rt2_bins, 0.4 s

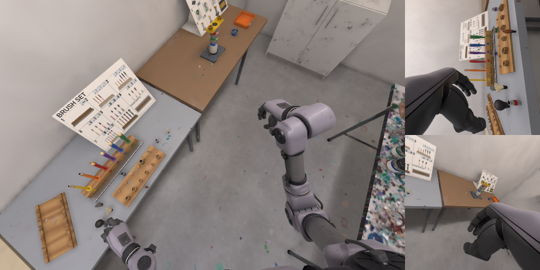R 440 -311 1120, 0 1 -100, 100 0 0, 24, tips 15 27 124, 22 66 125, 5 66 125, -11 40 66, -27 38 60. L 195 375 914, 14 81 -56, -96 -3 -29, 54, tips 15 -7 124, 23 -73 126, 5 -78 125, -11 -40 66, -27 -38 60. Base. Head -14 68. Camera 216 -13 1685, 37 -9 -93, -23 -97 0

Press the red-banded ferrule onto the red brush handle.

0 128 128 128 128 128 128 191 128 128 128 128 128 128 128 128 128 128 128 128 128 128 128 132 138 105 71 131 145 174 128 117 128 128 130 128 128 133 128 128 128 128 128 128 128 128 128 128 128 128
